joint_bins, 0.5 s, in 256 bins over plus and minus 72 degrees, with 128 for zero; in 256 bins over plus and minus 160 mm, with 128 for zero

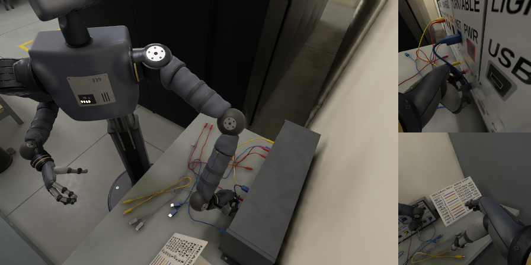R joints -43 8 9 138 74 -43 -2, 312 -117 242, 22 86 -46, 97 -14 20, 96, tips 15 -12 123, 21 106 124, 4 106 125, -13 107 122, -28 104 102. L joints 70 43 -124 80 -126 86 21, 461 459 56, 35 38 -86, 67 -74 -6, 4, tips 17 -34 107, 18 -61 109, 7 -45 63, -10 -42 56, -22 -41 51. Torso joints 882. Base. Camera 749 209 979, -62 16 -77, 22 98 3

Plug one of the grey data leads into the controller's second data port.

126 128 129 128 131 129 126 255 128 128 128 128 128 128 128 128 128 128 128 128 128 128 128 128 130 127 136 127 132 133 0 126 147 140 124 108 140 128 129 134 128 129 132 128 129 131 128 128 128 128
